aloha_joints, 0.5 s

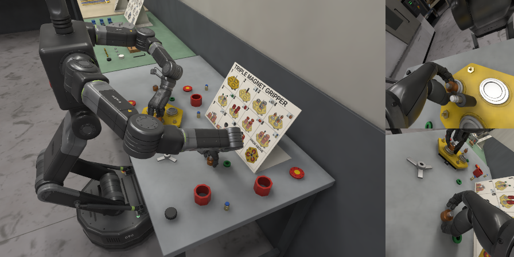R joints 69 71 -89 73 128 -72 -101, 404 -433 842, 0 0 -100, 0 100 0, 48, tips 15 15 124, 24 78 125, 6 78 125, -10 40 66, -21 39 59. L joints 79 1 -96 86 114 -68 -73, 277 -131 888, -1 0 -100, 87 50 -1, 24, tips 14 -27 124, 24 -65 125, 7 -67 125, -10 -43 56, -22 -42 51. Torso joints 315. Base. Camera 59 -1040 1597, 30 70 -65, 92 -40 0
[1.384, 0.019, -1.678, 1.505, 1.989, -1.195, -1.271, 0.25, 0.014, -0.027, 0.124, 0.024, -0.065, 0.125, 0.007, -0.067, 0.125, -0.010, -0.043, 0.056, -0.022, -0.042, 0.051, 1.212, 1.236, -1.553, 1.273, 2.235, -1.254, -1.771, 0.50, 0.015, 0.015, 0.124, 0.024, 0.078, 0.125, 0.006, 0.078, 0.125, -0.010, 0.040, 0.066, -0.021, 0.039, 0.059, 0.315, 0.000, 0.000, 0.000]

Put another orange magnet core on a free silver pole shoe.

[1.384, 0.020, -1.678, 1.505, 1.989, -1.196, -1.272, 0.28, 0.014, -0.025, 0.124, 0.023, -0.066, 0.125, 0.007, -0.069, 0.125, -0.011, -0.043, 0.056, -0.022, -0.042, 0.051, 1.213, 1.237, -1.553, 1.274, 2.234, -1.254, -1.770, 0.12, 0.015, 0.030, 0.124, 0.024, 0.061, 0.126, 0.006, 0.061, 0.125, -0.010, 0.041, 0.065, -0.021, 0.039, 0.059, 0.315, 0.000, 0.000, 0.000]
